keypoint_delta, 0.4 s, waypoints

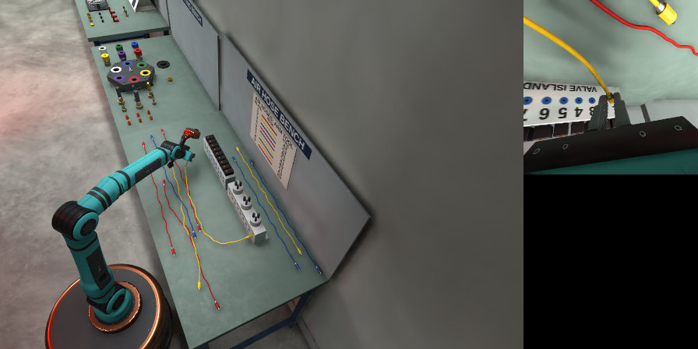R -274 1358 1224, 33 75 58, -87 0 49, 13. Base. Camera 1450, 7 77 63, 100 -9 0

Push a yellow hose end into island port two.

R487519570544499436582499440 B500500500
